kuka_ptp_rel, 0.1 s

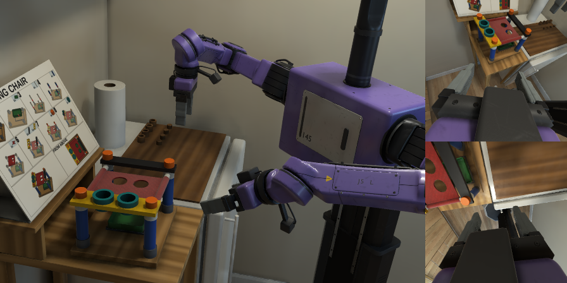R joints 114 102 87 136 -25 -139 132, 316 -376 1139, 1 0 -100, -70 -72 0, 74. L joints 118 57 61 120 -39 -33 -31, 474 45 1140, 20 -79 -57, -97 -24 0, 94. Torso joints 835. Base. Camera 1059 784 1735, -53 -72 -44, -82 56 7

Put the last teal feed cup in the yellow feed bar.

; hold
